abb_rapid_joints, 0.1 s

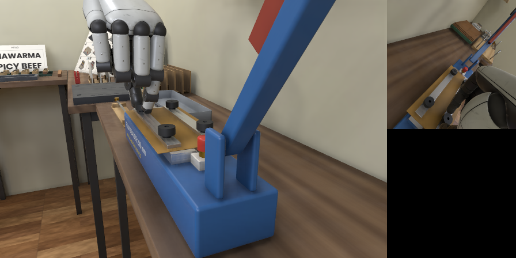R joints -14 -4 100 -71 107 63, 518 -26 102, -1 0 -100, 16 -99 0, 9, tips 21 44 176, 22 88 178, 9 61 105, -14 57 94, -30 55 84. Torso joints 203. Base. Camera 411 -507 205, 37 88 -31, 92 -39 0
MoveAbsJ [-13.8,-3.7,99.8,-70.7,106.8,63.0], vmax, fine, tool0;
g_MoveTo 9.1;
Set_thumb [21.4,44.4,176.1];
Set_index [22.0,88.3,177.9];
Set_middle [9.3,61.2,105.3];
Set_ring [-14.3,57.2,93.6];
Set_little [-30.2,55.4,84.1];
Set_torso [202.8];
Set_base [0.0,0.0,0.0];

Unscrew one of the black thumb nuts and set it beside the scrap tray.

g_MoveTo 4.8;
Set_thumb [21.4,47.2,176.1];
Set_index [22.0,84.3,177.9];
Set_middle [9.2,61.3,105.5];
Set_ring [-14.4,57.4,93.4];
Set_little [-29.8,55.4,83.8];
Set_base [0.1,0.1,0.0];
